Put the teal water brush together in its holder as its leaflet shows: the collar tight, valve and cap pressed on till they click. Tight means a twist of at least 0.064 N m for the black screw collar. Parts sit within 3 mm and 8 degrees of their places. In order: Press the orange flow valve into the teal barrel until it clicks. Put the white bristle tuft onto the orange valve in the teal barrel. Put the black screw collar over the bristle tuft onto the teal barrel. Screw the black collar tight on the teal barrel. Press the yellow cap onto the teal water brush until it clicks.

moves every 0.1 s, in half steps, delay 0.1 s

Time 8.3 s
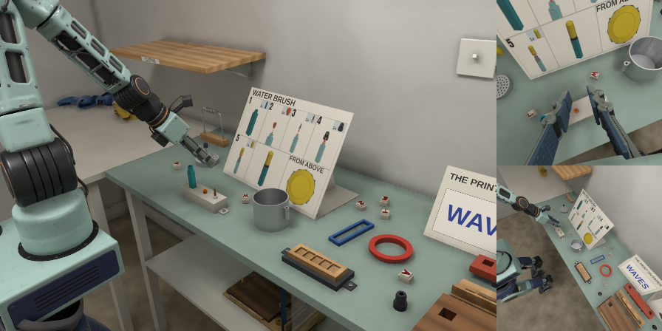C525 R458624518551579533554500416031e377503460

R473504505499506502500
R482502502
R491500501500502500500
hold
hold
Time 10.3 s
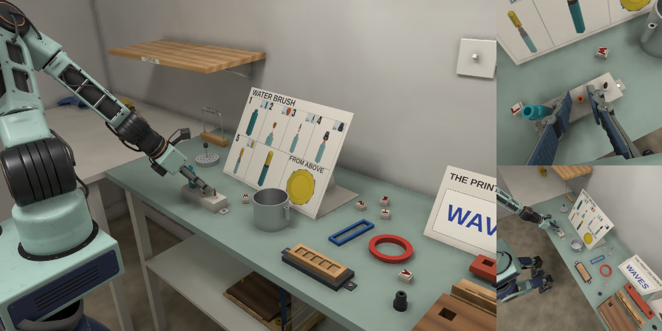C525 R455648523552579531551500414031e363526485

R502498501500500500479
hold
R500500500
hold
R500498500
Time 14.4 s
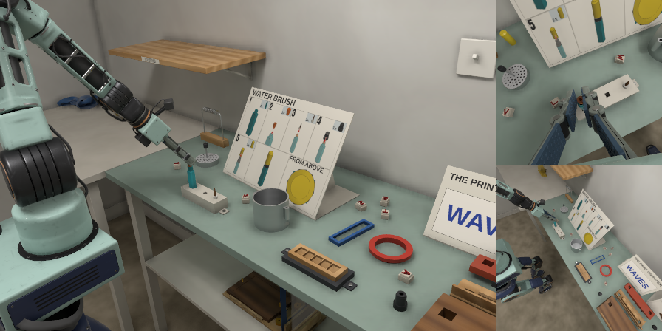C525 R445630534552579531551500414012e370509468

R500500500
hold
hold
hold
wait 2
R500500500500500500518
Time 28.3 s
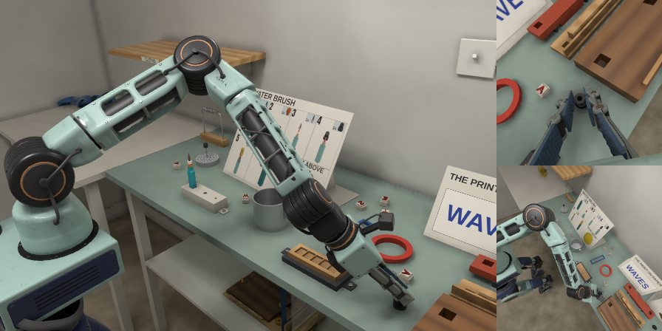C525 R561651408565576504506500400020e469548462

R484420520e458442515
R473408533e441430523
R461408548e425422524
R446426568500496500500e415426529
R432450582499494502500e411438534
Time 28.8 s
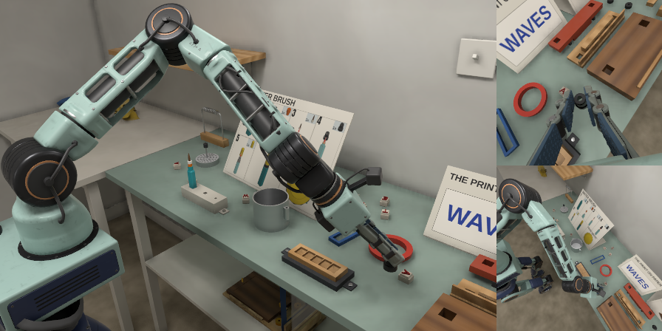C525 R555630415565576504506500400021e456532466

R427474590499490502500e412448532
R424486594500486500500e415456524
R424490594502484501500e415460516
R421490595501482503500e414460509
R421490595499480502500e415462501
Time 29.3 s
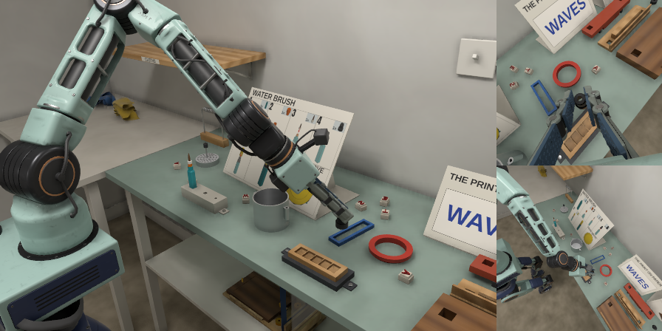C525 R535621439564576511516500401020e431517473

R424490594500480500500e415464495
R424490594500480500500e417466487
R423490595500480500500e418468479
R424490594499480502500e422472474
R422490593501480503500e426476469
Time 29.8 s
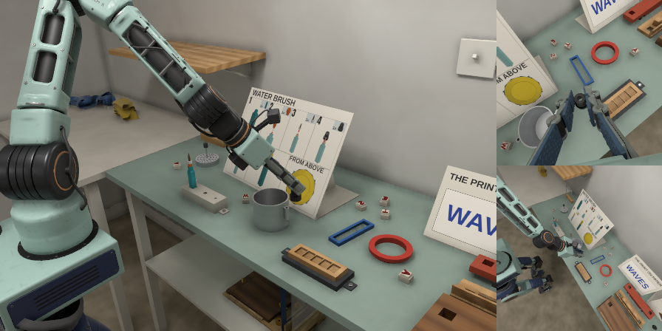C525 R514618465562576522534499406020e408508471

R422490591502480501500e434478465
R424490594500480500500e440480461
R424490594500480500500
R421490595502480501500
R422490593502480501500
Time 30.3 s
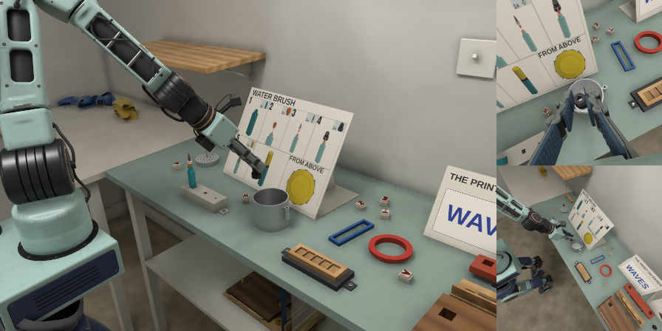C525 R492616491556576532551500414020e389502461

R424490594500480500500
R426490592500480500500
R424490592501480503500
R429492585501484503500
R435496579500486500500
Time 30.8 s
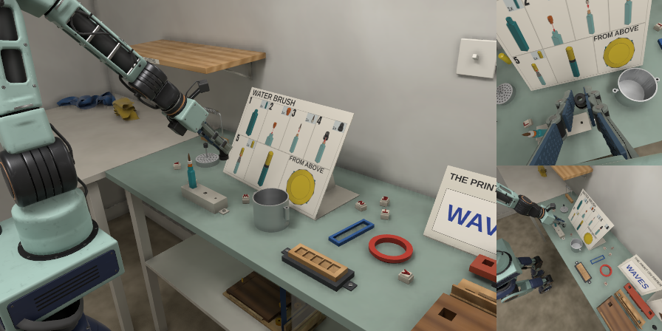C525 R470613516549576542565500424020e384498451

R445498569500490500500
R452500557502494501500
R462500546502496501500
R470500536
R480502525
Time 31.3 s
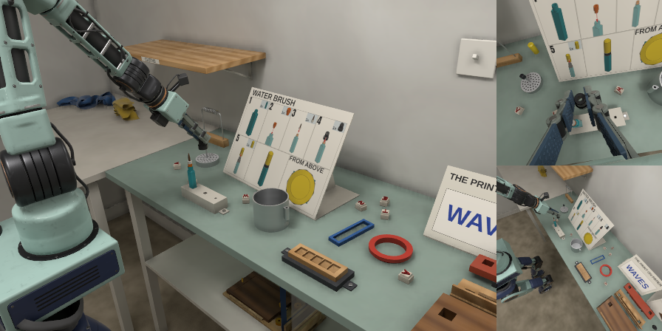C525 R455612534546576546571500429020e386498451

R488500515
R494500506
hold
hold
hold
Re514498497
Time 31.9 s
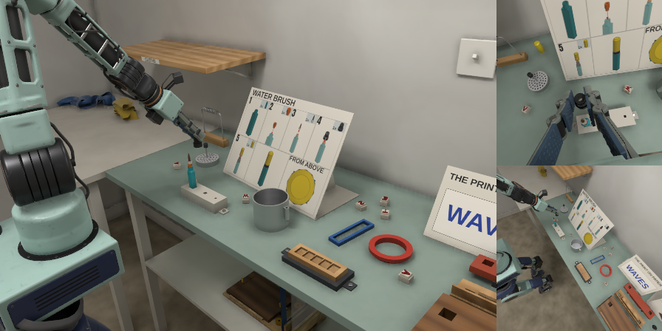C525 R452612537546576546571500430020e386498452

R500502500
Re522496491
hold
Re525496490
R498500499499498502500
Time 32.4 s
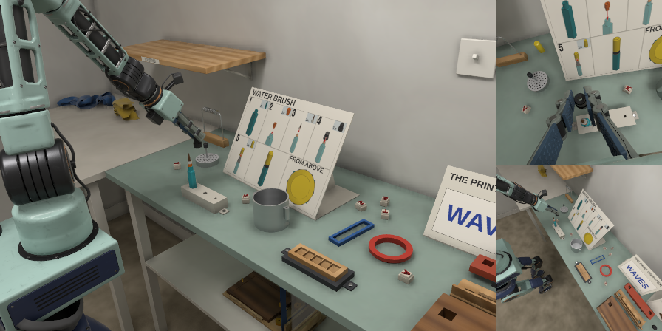C525 R453613537546576546571500430020e390498450

Re522496491
Re522498493
R494502498
R483504494
R471508487
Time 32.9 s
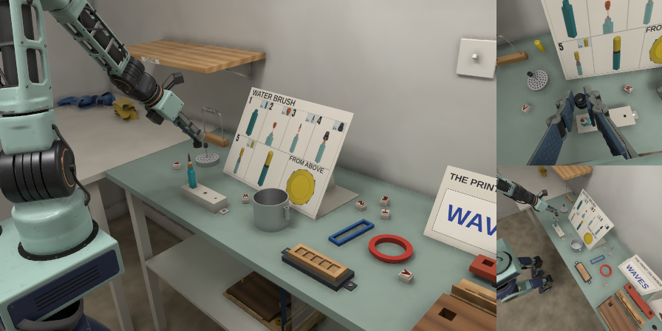C525 R452613537545576546572500430020e396497448

R464516483
R471526485
R485534495
R494532498
R498520499
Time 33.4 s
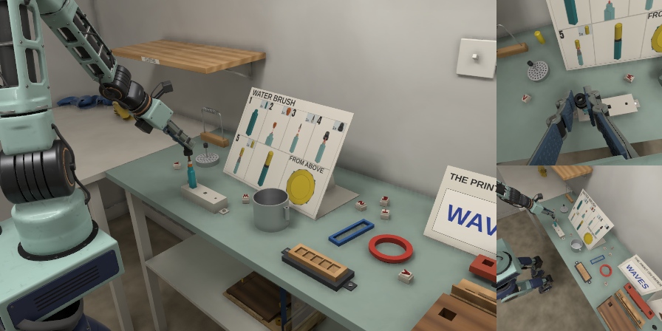C525 R445618534545576546572500430020e393497449

R500510500
hold
hold
hold
R501500498
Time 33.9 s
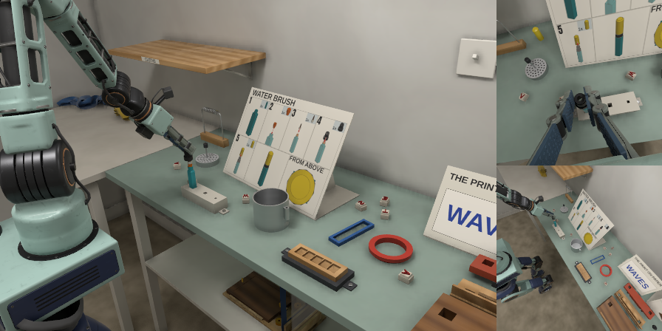C525 R445621534545576546572500430020e393498452

R501504498
R501508498
R501510498
R500510500
R500508500
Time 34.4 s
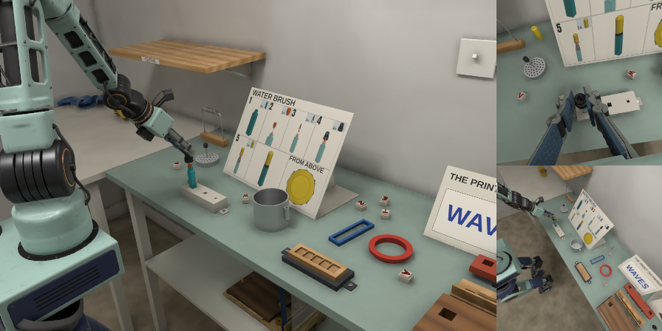C525 R445623534545576546572500430020e393498453

R500508500
R500510500
R500510500
hold
R501504498
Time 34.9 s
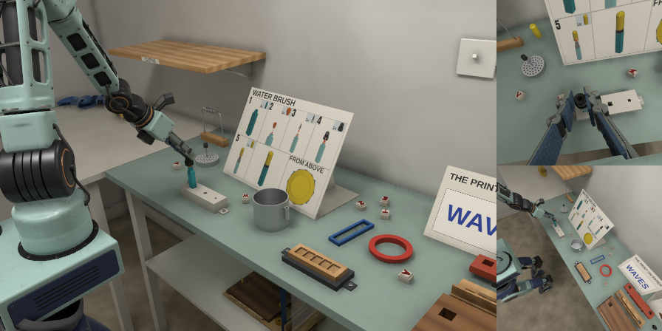C525 R445625534545576546572500430020e394499456

R501506498
R500510500
R500500500
hold
hold
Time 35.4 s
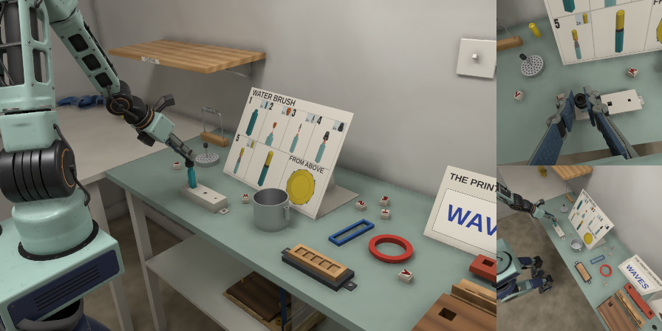C525 R445625534545576546572500430020e394500456

hold
hold
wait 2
R500498500
R498496499
R499496502
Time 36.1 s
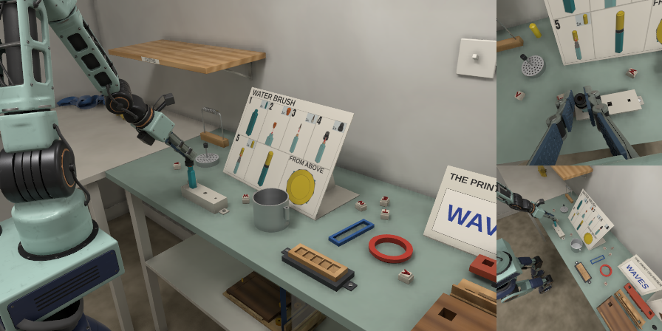C525 R445625534545576546572500430020e394499456

R499500502
R499506502
R500510500
R500510500
R498500499
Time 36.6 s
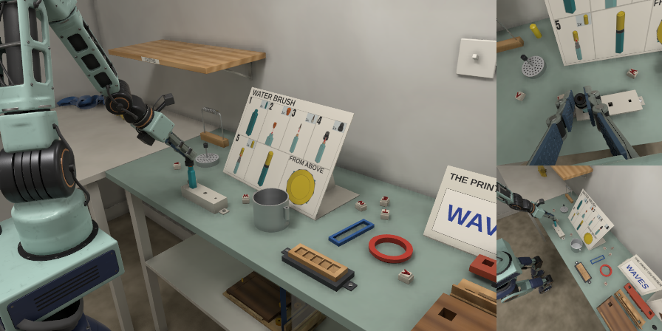C525 R445625534545576547572500430020e394500456

hold
hold
hold
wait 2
R500498500
hold
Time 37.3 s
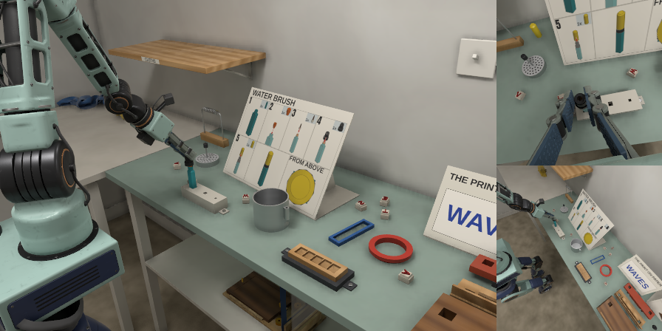C525 R445625534545576546572500430020e394499456

R503496499
hold
R499502497
R498508499
R500510500
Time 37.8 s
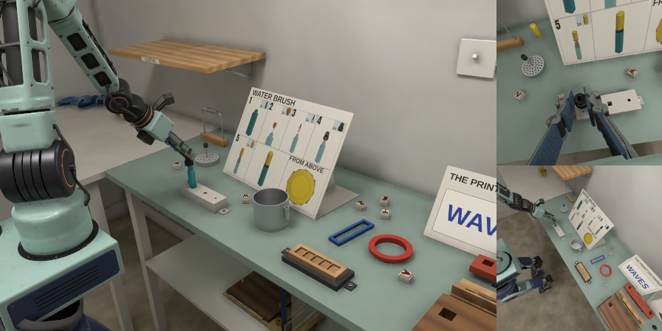C525 R445625534545576546572500430020e394499455

R500500500
hold
hold
hold
hold
hold
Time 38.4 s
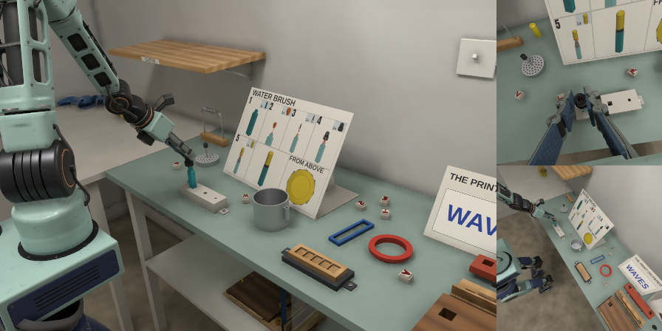C525 R445625534545576546572500430020e394499456

hold
R500498500
R500496500
hold
hold
R503504499
